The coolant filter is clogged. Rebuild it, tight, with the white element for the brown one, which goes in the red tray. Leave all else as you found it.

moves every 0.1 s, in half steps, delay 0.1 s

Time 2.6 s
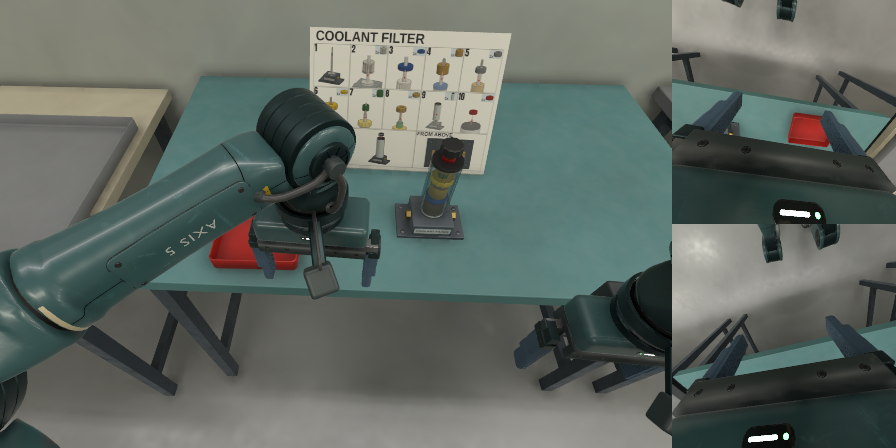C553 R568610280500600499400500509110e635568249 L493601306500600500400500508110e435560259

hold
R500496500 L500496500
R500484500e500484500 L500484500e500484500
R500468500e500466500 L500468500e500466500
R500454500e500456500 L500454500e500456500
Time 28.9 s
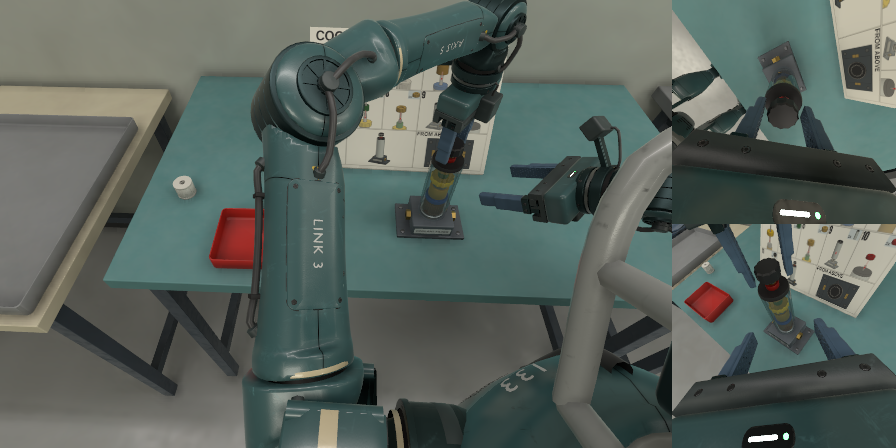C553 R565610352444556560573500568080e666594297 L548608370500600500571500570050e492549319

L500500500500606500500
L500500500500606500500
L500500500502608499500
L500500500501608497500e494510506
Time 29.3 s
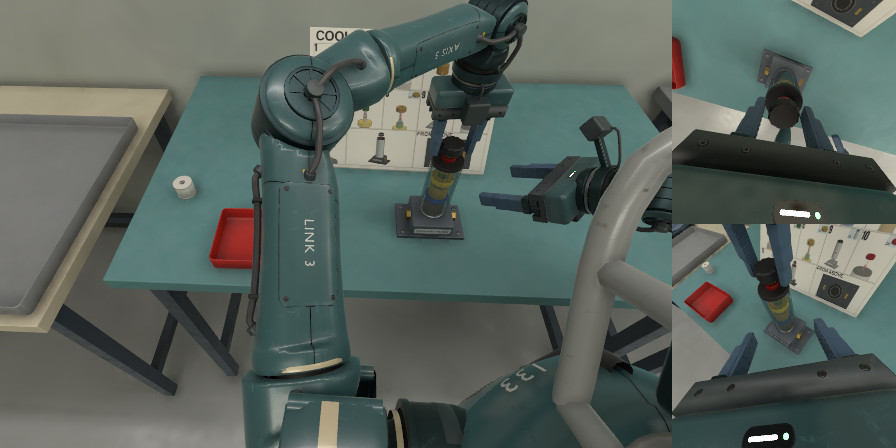C553 R565610352444557560573500568080e666594297 L548607370500600500600500497050e490553322

L500500500500608500500
L500500500500608500500
L500500500500606500500
L498500501500606500500
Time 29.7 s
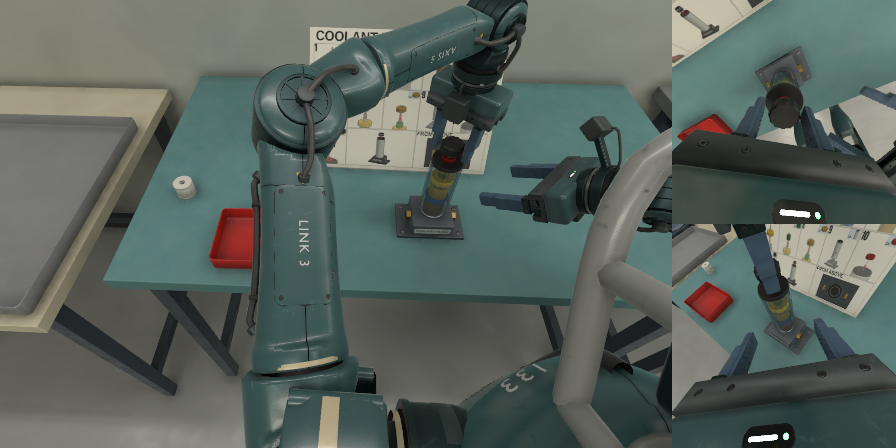C553 R565610352444557560573500568080e666594297 L548608370500600500567500426050e489556323

L500500500500608500500
L500500500500608500500
L500500500500608500500
L500500500500608500500e497508502
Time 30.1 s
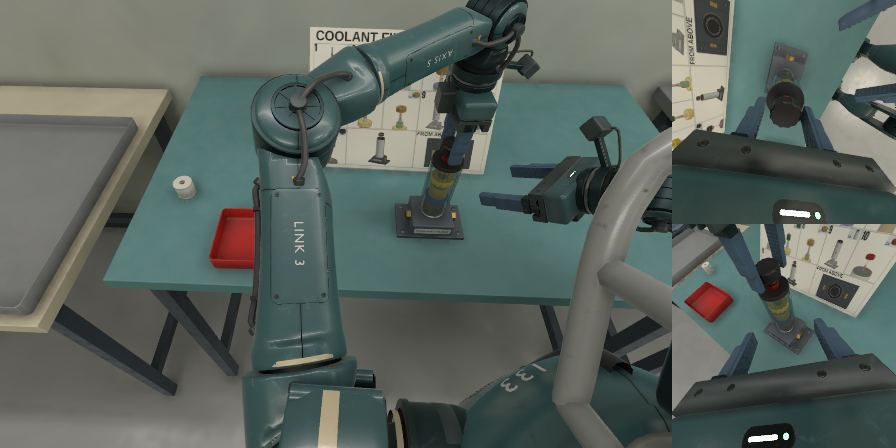C553 R565610352444557560573500568080e666594297 L547607370500600500503500400050e488559325

L500500500500608500500
L500500500500606500500
L500500500500606500500
L500500500500608500500
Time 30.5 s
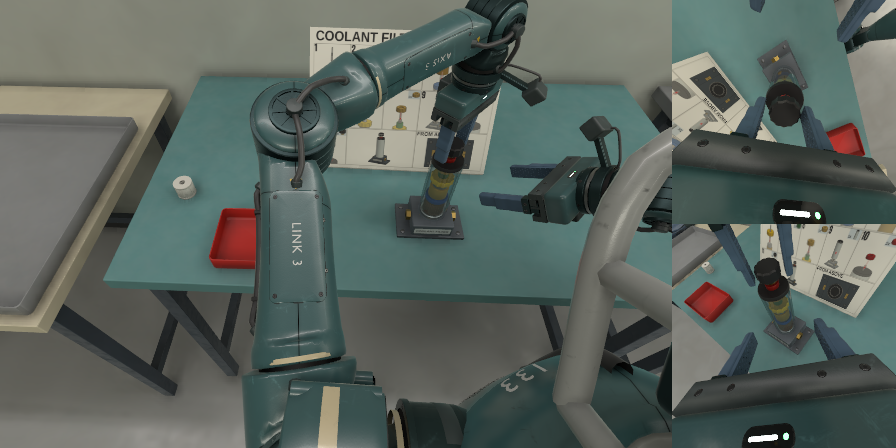C553 R565610352444557560573500568080e666594297 L547608370500600500423500436050e488562325

L500500500500608500500
L500500500500608500500e498506501
L500500500500602500500
L500500500500582500500
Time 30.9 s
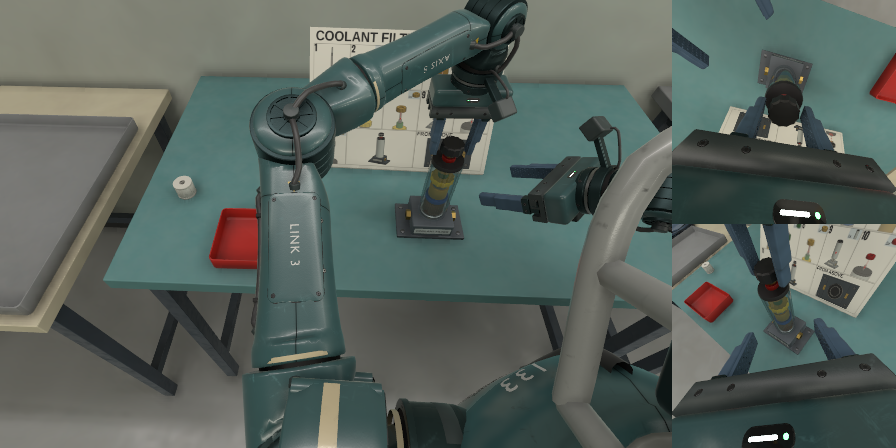C553 R565610352444557560573500568080e666594297 L547608370500600500401500511050e488564326

L500500500500552500478
L500500500500498500500
L500500500500448500500
L498500501500412500500
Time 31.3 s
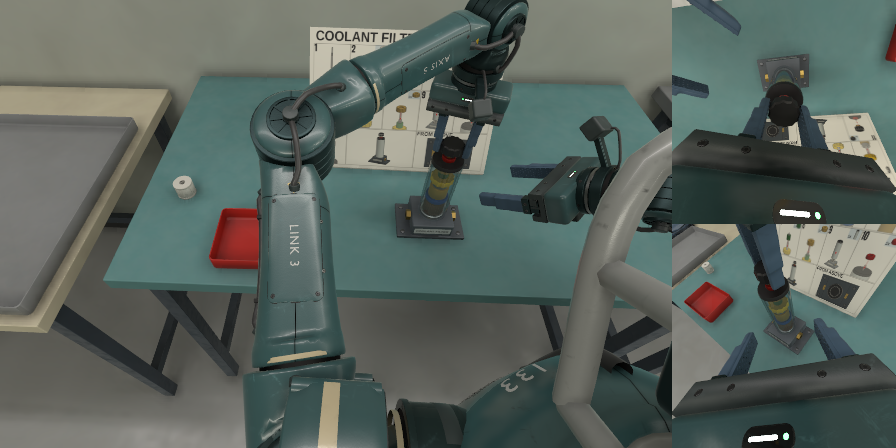C553 R565610352444557560573500568080e666594297 L548607370500600500405500531039e488565327

L498500501500394500500
L499500503500388500500e501484494
L499500503500388500500
L499500503500388500500
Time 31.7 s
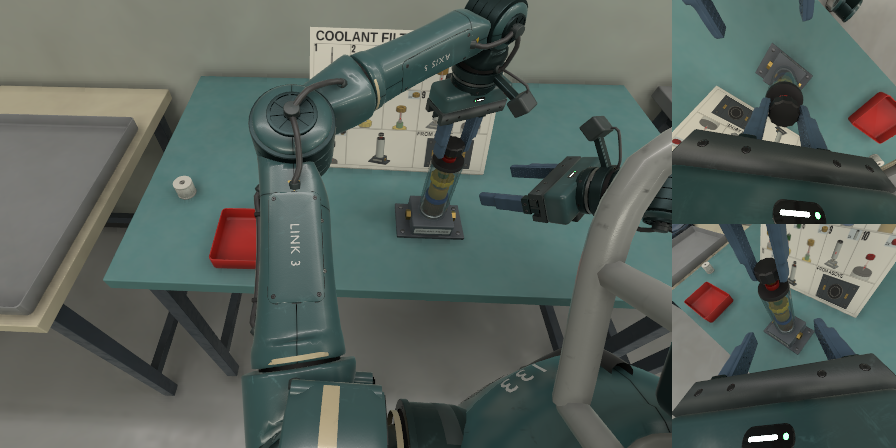C553 R565610352444556560573500568080e666594297 L548607370500600500411500455038e488563326

L501502502500388500500
L501502502500388500500
L501502502500388500500
L501502502499388498500e504484495
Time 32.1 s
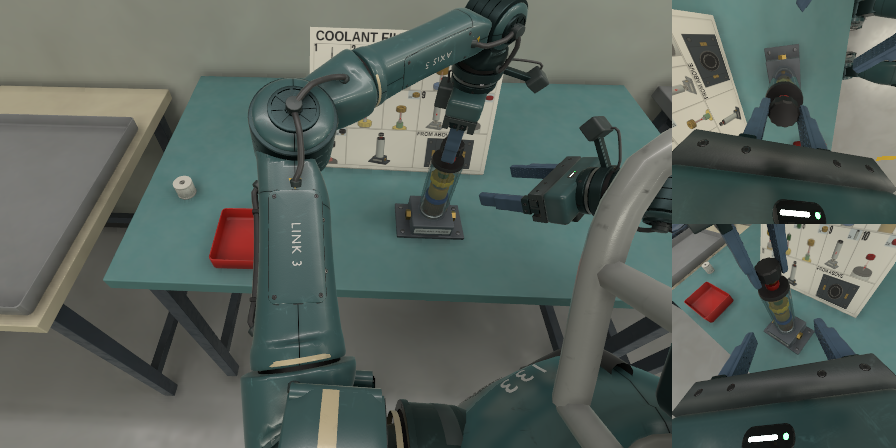C553 R564610352444556560573500568080e666594297 L547607370500600500464500407038e488560325

L501502502499388498500
L502502503498388501500
L502502503498388501500
L500502504499388498500
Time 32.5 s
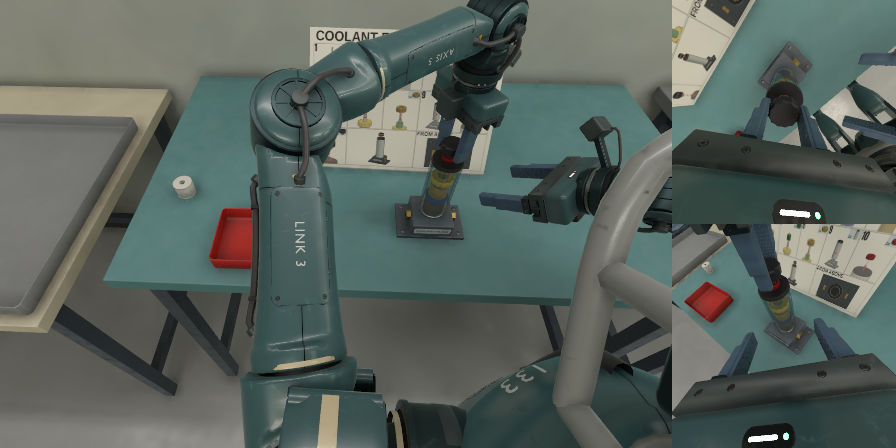C553 R564610352444556560573500568080e666594297 L547607370500600500554500416038e488557324

L500502504499388498500e506482491
L500502504500388500500
L500502504500388500500
L500502504500388500500
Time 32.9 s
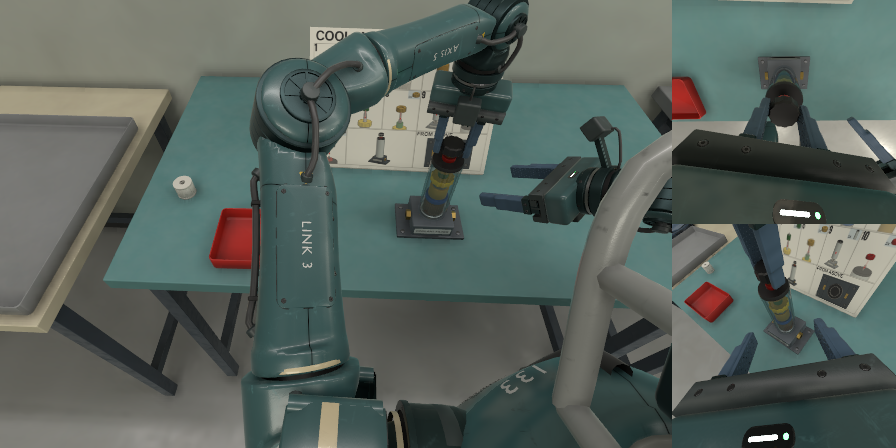C553 R565610352444556560573500568080e666594297 L548607369500600500599500483038e490554322

L500502504500388500500
L500502504500388500500
L500502504500388500500
L498502504500388500500
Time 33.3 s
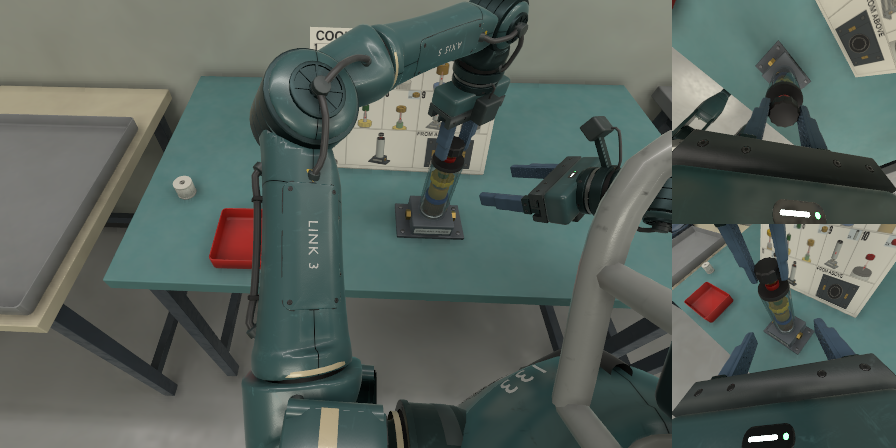C553 R565610352444556560573500568080e666594297 L548607370500600500578500562038e491550320

L498502504500390500500e511478488
L498502504500390500500
L498504504498390501500
L499504503498402501500
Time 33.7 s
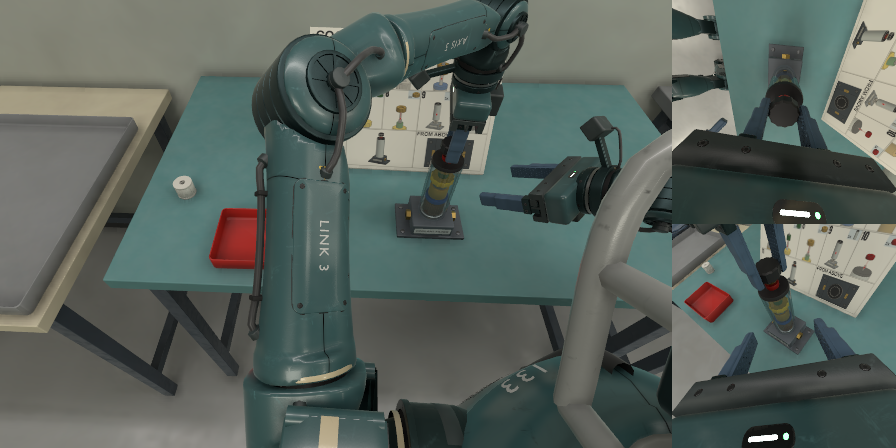C553 R565610352444556560573500568080e666594297 L548607370501600500507500600038e493546318

L498504501498420501500
L498504501498454501500
L498504501498484501500
hold
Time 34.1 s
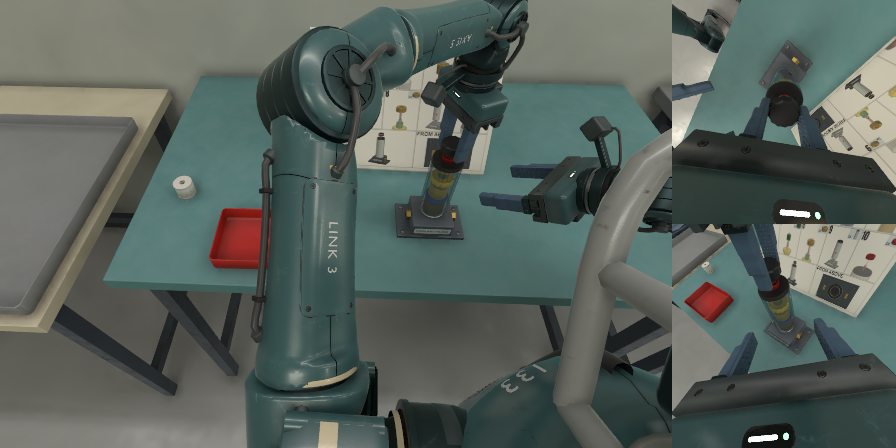C553 R565610352444556560573500568080e666594297 L548607370501600500460500592038e495544316

hold
L498504501498534501511
L498504501500568500500
L498502501500592500500
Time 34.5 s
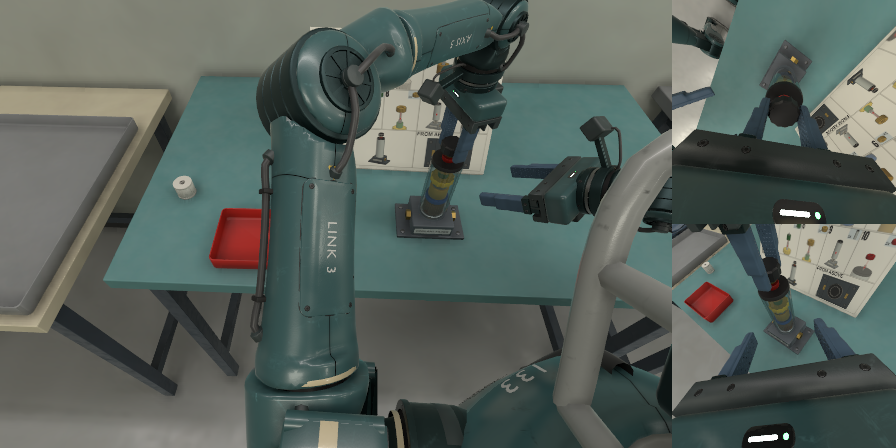C553 R565610352444556560573500568080e666594297 L548607370500600500475500597043e495544317

L500500500500606500500
L500500500500610500500
L500500500500612500500e494514509
L500500500500612500500
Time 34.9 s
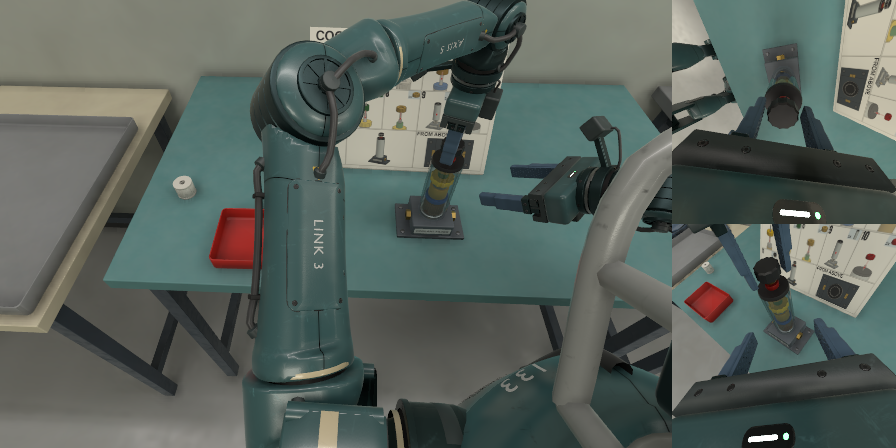C553 R565610352444557560573500568080e666594297 L547607370500600500550500586049e492548319

L500500500500612500500
L500500500500610500500
L500500500502610499500
L500500500502612499500
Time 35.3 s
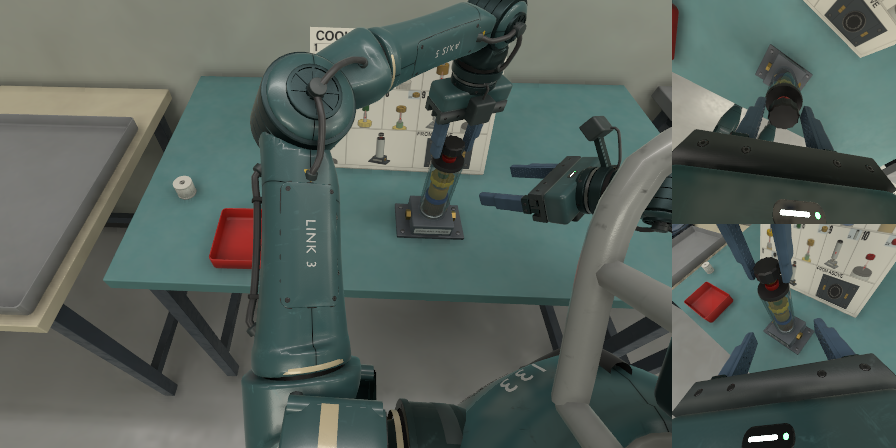C553 R565610353444557560573500568080e666594297 L547607370500600500598500521049e491552321

L500500500500612500500
L501500502500612500500e499512506
L500500500500612500500
L500500500500612500500
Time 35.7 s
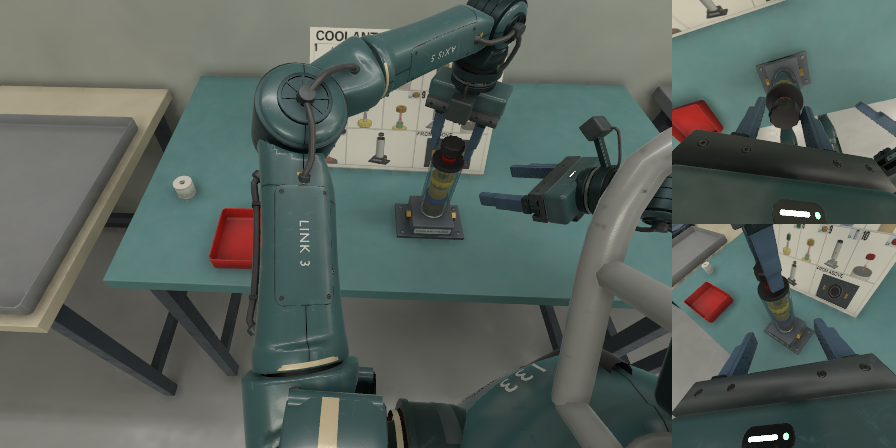C553 R565610353444557560573500568080e666594297 L548607370500600500581500441049e489555323

L500500500500610500500
L500500500500610500500
L500500500500612500500
L500500500500612500500e498508504
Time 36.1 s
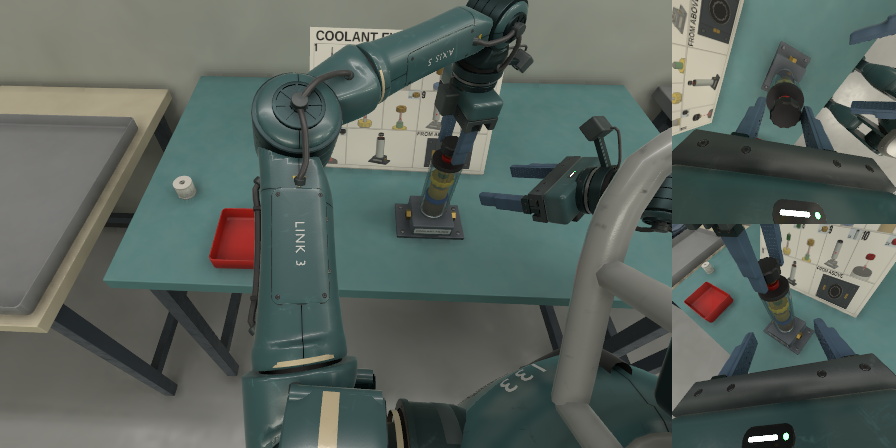C553 R565610352444557560573500568080e666594297 L547607370500600500510500401049e488559324

L500500500500612500500
L500500500500612500500
L500502500499610498500
L500500500499610498500
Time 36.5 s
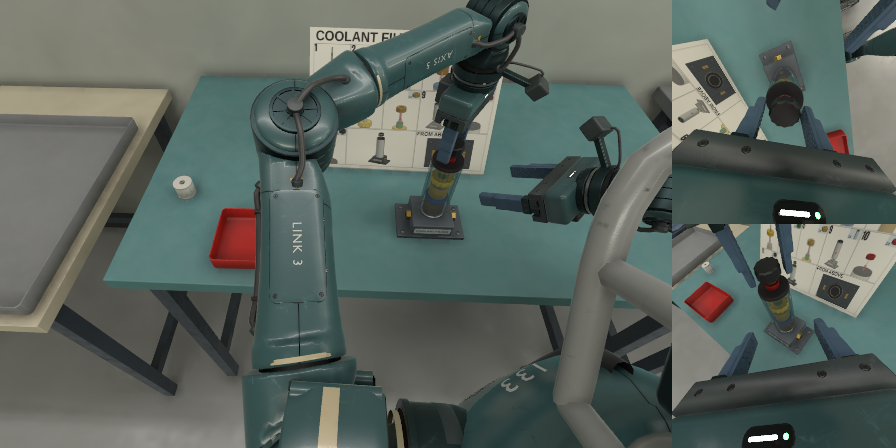C553 R565610352444557560573500568080e666594297 L548607370500600500433500426049e488561325

L500500500502612499500
L500500500502612499500
L500500500500608500500e500504500
L500500500500596500500
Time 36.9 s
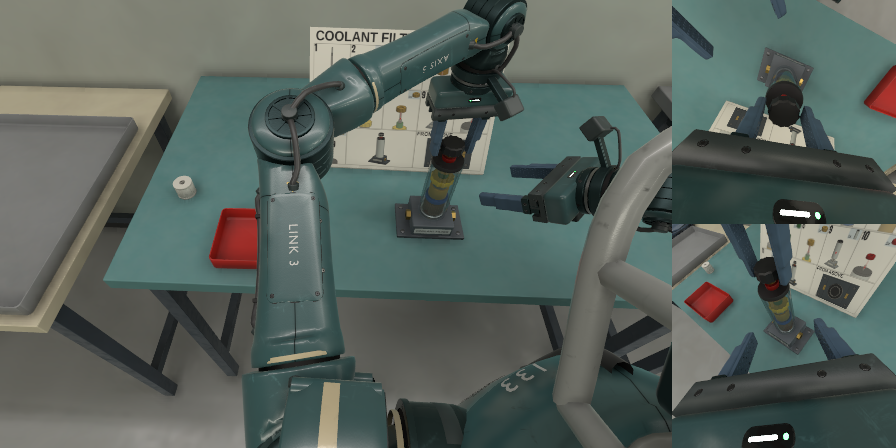C553 R565610352444557560573500568080e666594297 L548607370501600500400501500049e487564326

L500500500501574502478
L500500500500516500500
L500500500500454500500
L500500500500412500500
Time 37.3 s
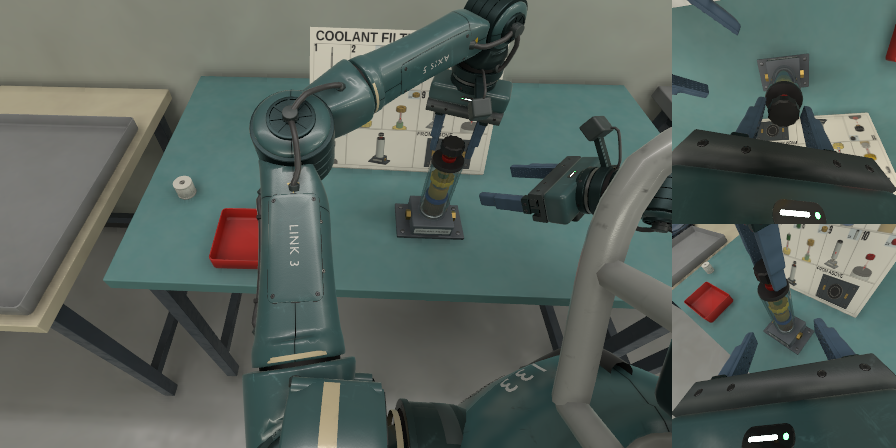C553 R565610353444557560573500568080e666594297 L548607370501600500405501531049e488565326

L500500500500396500500
L500500500500390500500
L500500500500388500500
L500500500500388500500e501484494
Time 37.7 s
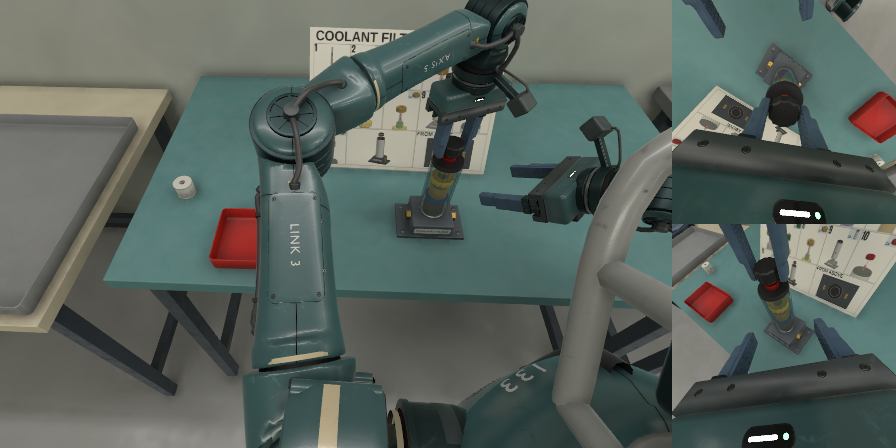C553 R565610352444557560573500568080e666594297 L547607370500600500411500455039e488563326

L501500502500388500500
L501500502500388500500
L501500502500390500500
L501500502500388500500
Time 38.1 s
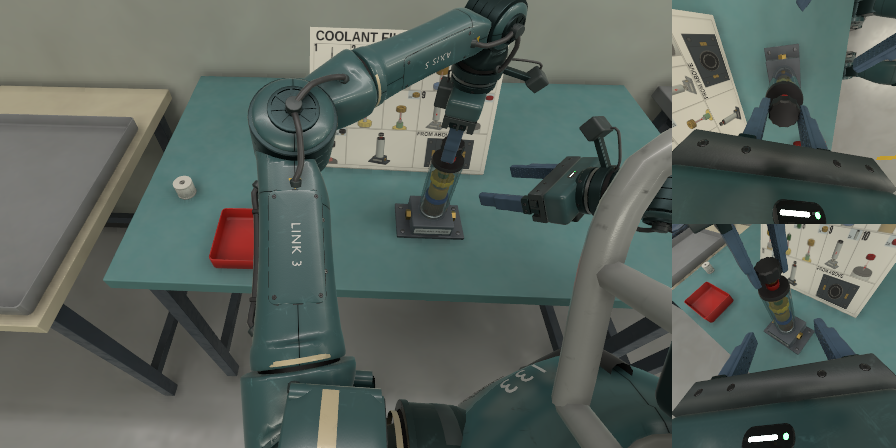C553 R564610352444557560573500568080e666594297 L547607370500600500473500404039e488560325

L502500503499388498500e506484494
L502500503499388498500
L502500503500388500500
L502500503500388500500
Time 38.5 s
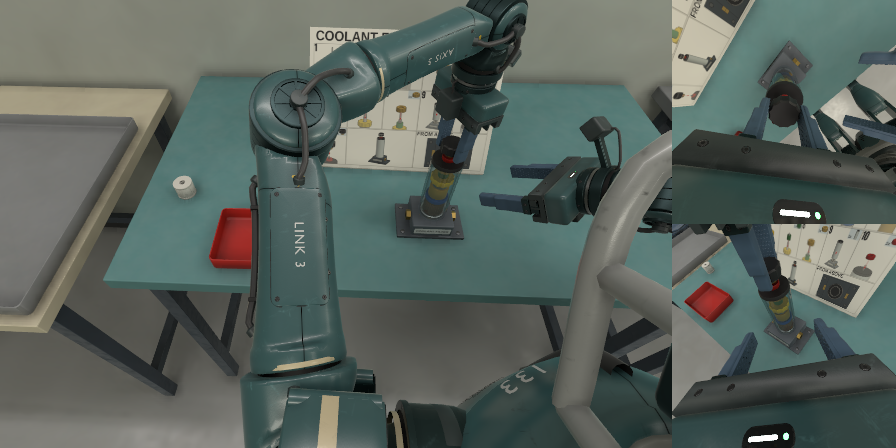C553 R564610352444556560573500568080e666594297 L547607370500600500553500415039e488557324

L502502503499388498500
L500502504499388498500
L500502504499388498500e507482493
L500500504499388498500
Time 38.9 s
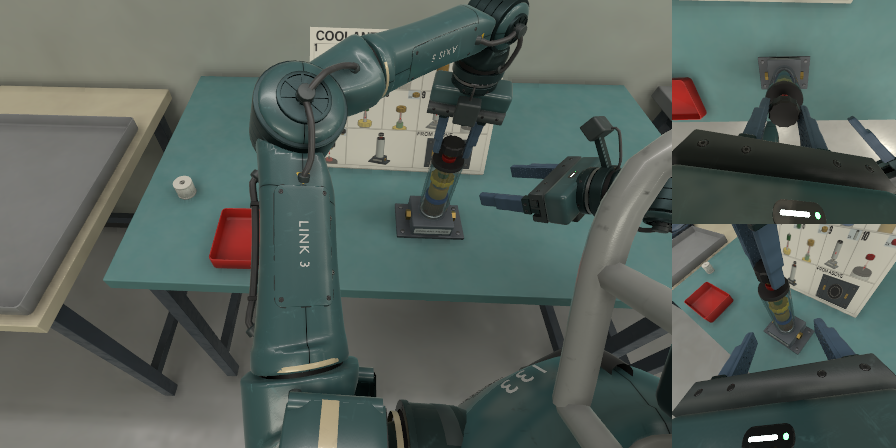C553 R565610352444556560573500568080e666594297 L548607369500600500598500483039e489555322

L500500504500388500500
L499498506500388500500
L499498506500388500500
L499498506500388500500
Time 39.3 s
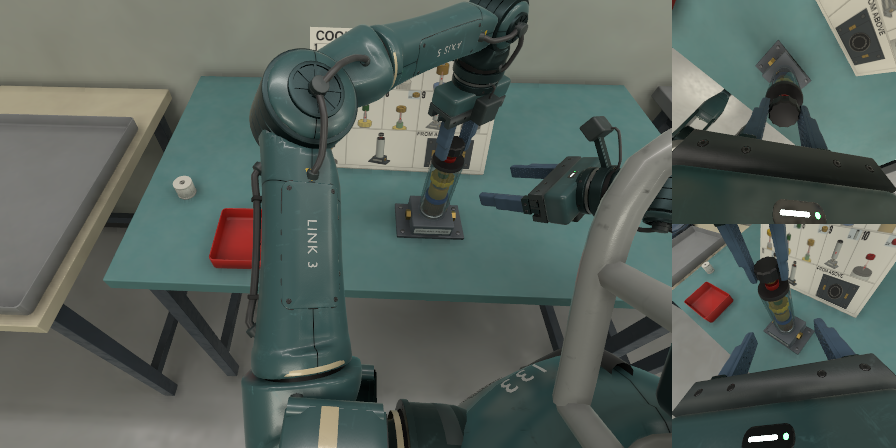C553 R565610352444556560573500568080e666594297 L548607369500600500579500562039e491551321

L498496504500388500500e513478487
L498496504500388500500
L498494504499390503500
L497496502499402503500
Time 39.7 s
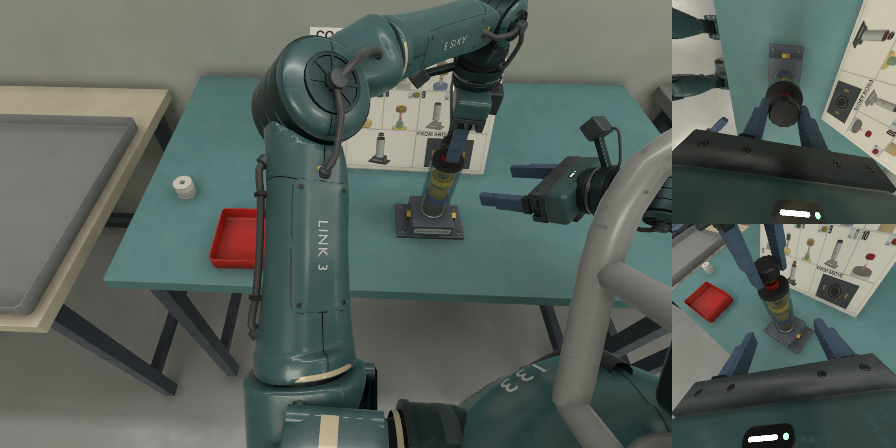C553 R565610352444557560573500568080e666594297 L548607370501600500507500600039e493547318

L497496502501420502500
L498498501500454500500
hold
L500500500500498500500
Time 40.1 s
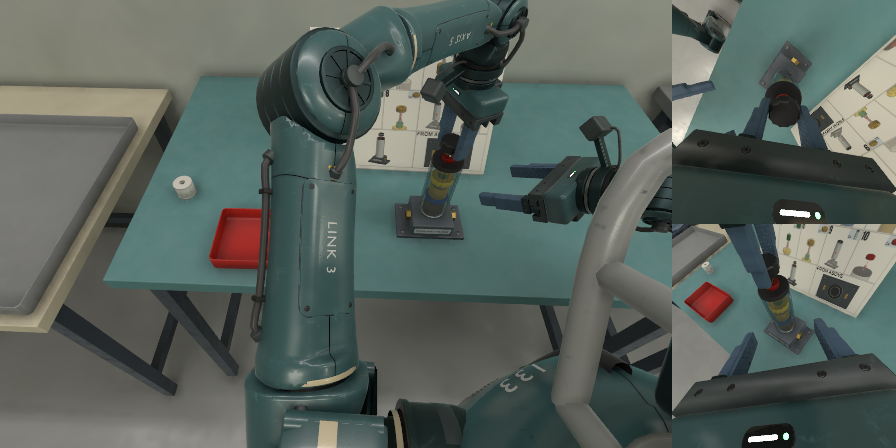C553 R564610352444557560573500568080e666594298 L547606370501600500460501592039e495544316

hold
L500500500
hold
L500494500
L499488498500502500500
L491480496500506500500
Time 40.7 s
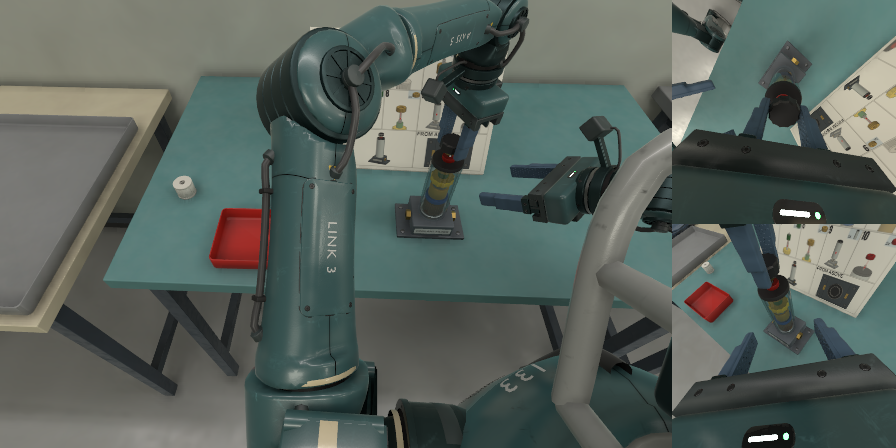C553 R565610352444557560573500568080e666594297 L547606370500600500460500592039e495544316

L480476494500514500500
L457480487500528500500
L436492481500542500500
R495504503 L426512475500554500500
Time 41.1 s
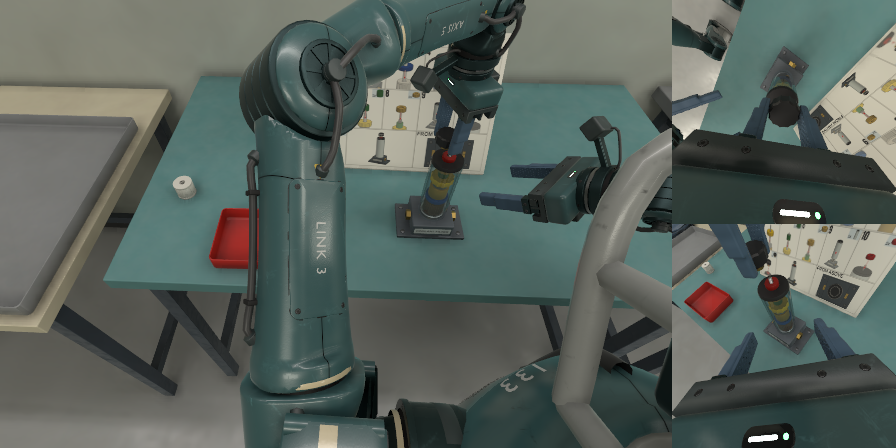C553 R565610352444556560573500568080e666594297 L543601369500600500471500596039e490542315

R489510509 L424536476500564500500
R478518518 L433562480500566500500
R469524526 L445582483500566500500e440530502
R463530532 L453594485500568500500
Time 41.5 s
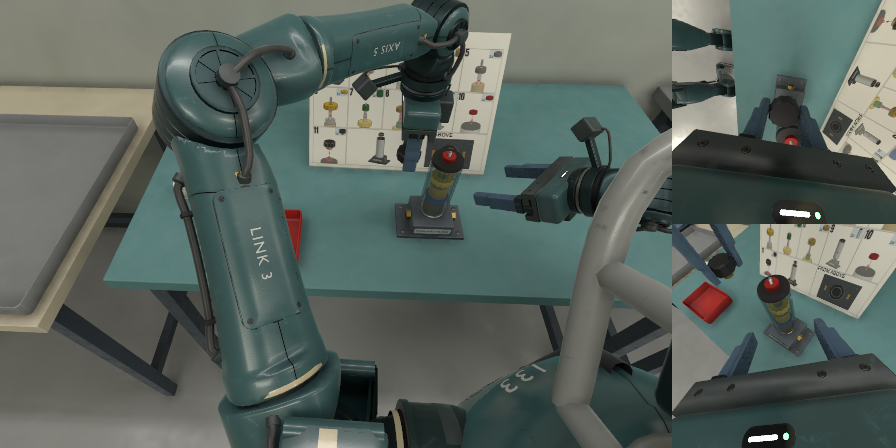C553 R562612354444557560573500568080e664596300 L527609364501600500516500599039e472544312

R458534535 L457596487500568500500
R456530539501500502500 L457598487500566500500
R455522542e458508531 L457598487500566500500
R459512540 L459596488500562500500e459564509
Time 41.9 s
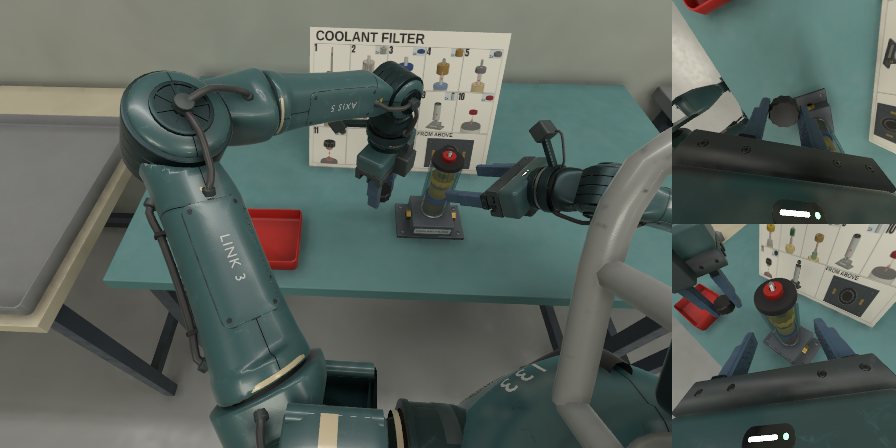C553 R553619362443556560573500568080e655600307 L517630360500600500562500578039e462553314

R464504537500500500500 L463592490500556500500e462564507
R473502529 L471580492502544499500
R482500521500500500468 L482564494502530499500
R492500510 L491544496501516502500
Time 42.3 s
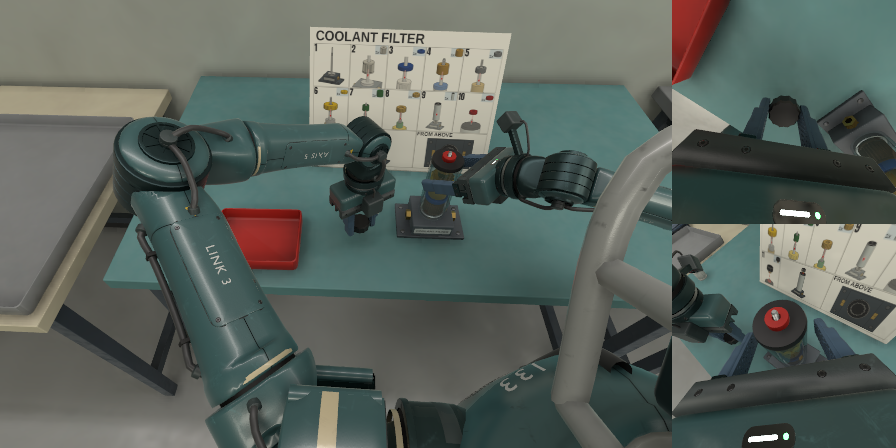C553 R545621370443556560573500568080e647600312 L509650358501600499589500547039e454566315

R496500505 L497528499e496524505
L500514500500500500500e495522503
L500508500e493516500
hold
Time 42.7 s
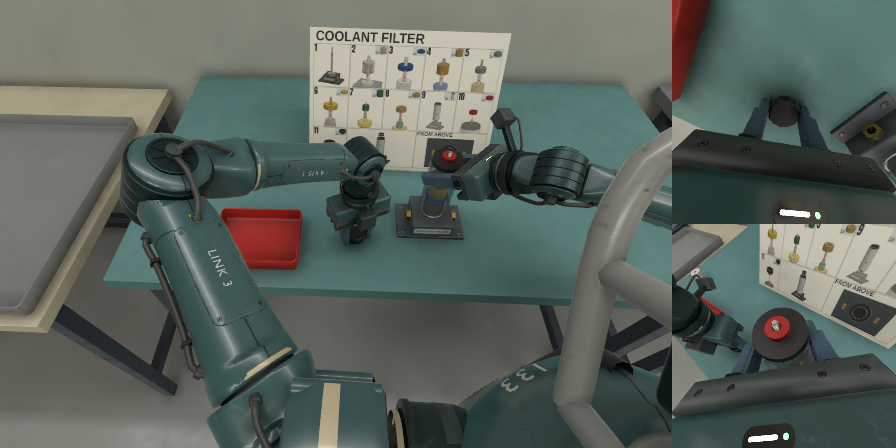C553 R544621372443556560573500568056e646600313 L508657357500600500592500540039e453571316

hold
hold
R500496500 L500504500500500500522
R500490500
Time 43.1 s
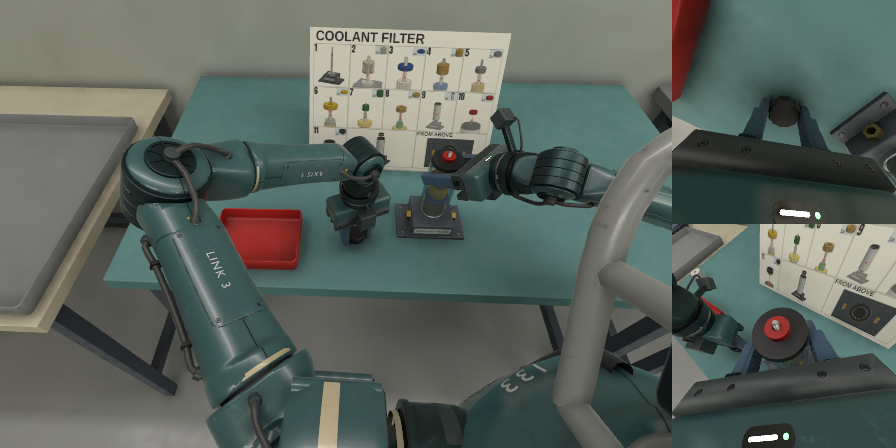C553 R544621372443556560573500568056e646600313 L508657357500600500592500540039e453572316

R500478500
R500466500 L500496500
R500450500 L500484500
R500438500 L500470500500502500500
